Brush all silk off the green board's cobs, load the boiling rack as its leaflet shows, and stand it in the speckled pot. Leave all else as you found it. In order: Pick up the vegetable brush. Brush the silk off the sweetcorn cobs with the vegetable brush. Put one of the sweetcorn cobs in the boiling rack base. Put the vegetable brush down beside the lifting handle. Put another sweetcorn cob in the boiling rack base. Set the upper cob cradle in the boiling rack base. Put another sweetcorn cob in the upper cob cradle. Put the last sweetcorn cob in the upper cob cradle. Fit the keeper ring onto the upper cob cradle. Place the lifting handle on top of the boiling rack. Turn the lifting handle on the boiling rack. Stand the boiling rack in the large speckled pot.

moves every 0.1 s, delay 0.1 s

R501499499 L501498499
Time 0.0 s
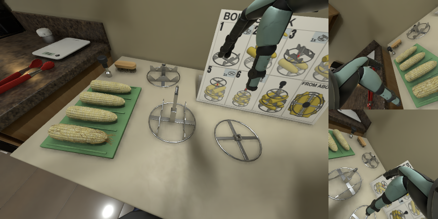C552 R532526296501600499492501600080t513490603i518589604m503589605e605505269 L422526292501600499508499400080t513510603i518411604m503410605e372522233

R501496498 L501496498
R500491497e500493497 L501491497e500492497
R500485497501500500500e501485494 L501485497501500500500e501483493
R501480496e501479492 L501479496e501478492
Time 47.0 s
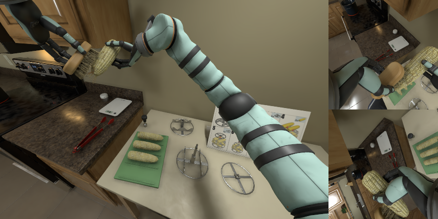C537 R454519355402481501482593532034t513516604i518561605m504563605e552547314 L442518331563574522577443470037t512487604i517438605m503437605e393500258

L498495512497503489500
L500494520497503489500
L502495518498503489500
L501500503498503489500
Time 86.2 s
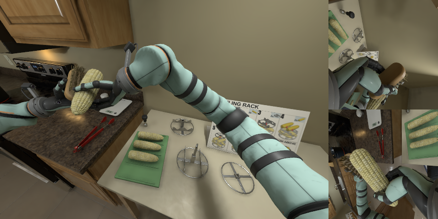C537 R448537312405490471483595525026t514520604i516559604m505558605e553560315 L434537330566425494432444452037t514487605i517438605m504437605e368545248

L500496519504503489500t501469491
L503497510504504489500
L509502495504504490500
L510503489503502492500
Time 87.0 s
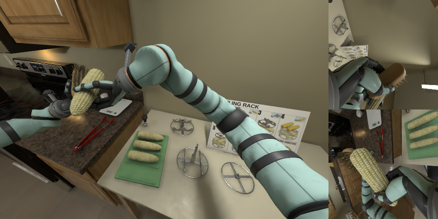C537 R448537312405490471483595525026t513520604i516559604m505558605e553560315 L435537334548414484419464453037t513487604i517438605m504437605e371556259

L504500496499502498500
L507505490499506494500
L510506494499508491500
L512501507499508490500
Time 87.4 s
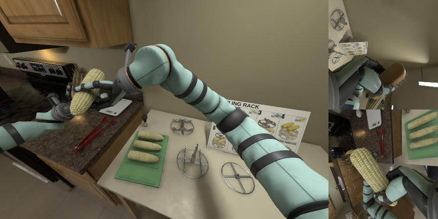C537 R448537312405490471483595524026t513520604i516559604m505558605e553560315 L436539332541411482415469459037t513487604i517438605m504437605e371558259

Rt502537483 L514498516500508491500
L514498518500508491500
L513499510499508492500
L510501496500507495500
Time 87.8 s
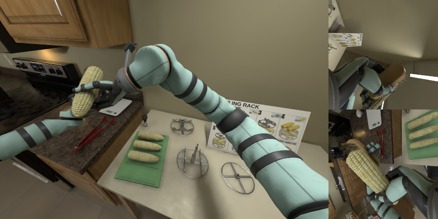C537 R448537312405490472483595525026t510520603i516558604m505559605e553560314 L440540338526406478406481470037t512487604i517438605m504437605e378566269

Rt507537483i501475490m499485494 L508502486501506497500
L507503484501506497500
L508501492501507497500
L510497506501507498500
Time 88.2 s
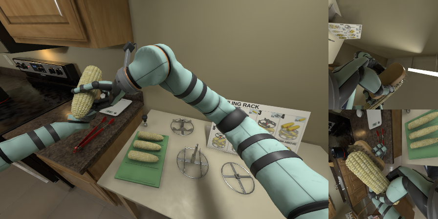C537 R448537311405490471483595525026t508520603i513558604m503559605e553560315 L443542334518405475403487480037t512487604i517438605m504437605e380570272

Rt510538483 L511495516501506498500
L511494518501506497500
L510495509501506497500
L509499494501506497500
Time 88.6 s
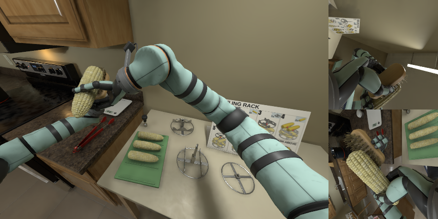C537 R448537312405490471483595525026t509520604i514557604m503558605e553560314 L447540340511405472401491490037t512487604i517438605m504437605e387573279

L508501485501506497500
L508502483501506498500
L508500491501506498500
L507496505501505497500
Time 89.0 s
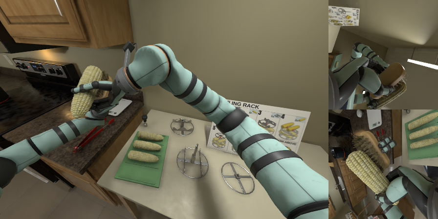C537 R448537311405490471483595525026t509519604i514557604m503558605e553560315 L449542335505405470400495498037t512487604i517438605m504437605e389576281

Rt510538482 L507494514501503496500
L506493515500501496500
hold
L500498493500500501500t504470492m499510498
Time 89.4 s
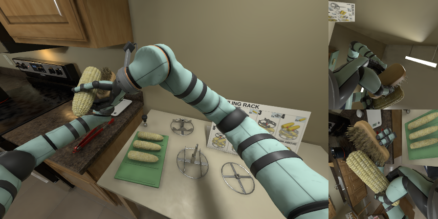C537 R448537312405490471483595525026t511519604i514557604m503558604e553560314 L451541340498405469400501503037t512487604i517438605m504437605e396578286

L498500484500499503500
L497502482500499504500
L498501489501499504500
R502499500 L500497504501499505500
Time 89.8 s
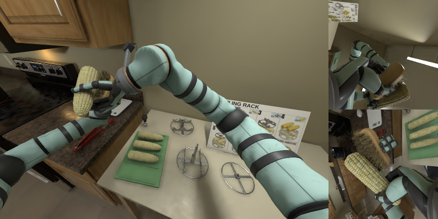C537 R448537311405490471483595525026t511519604i514557604m503557604e553560315 L450542335502405469400497502037t513487605i517438605m503437605e392578283

L501493513501499505500
L501492515500499504500
L500494507500499504500
L498497493500499504500
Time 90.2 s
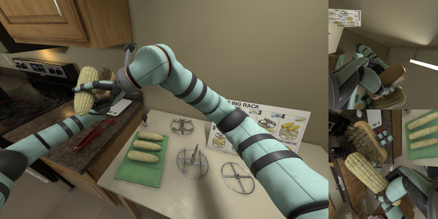C537 R448537312405490471483595525025t511519604i514557604m503557604e553560314 L450541341509405469400490501037t513487605i517438605m503437605e393575284

L497501484500498504500
L497502481501498504500
L499500489501499504500
L500496504500499504500t501470491
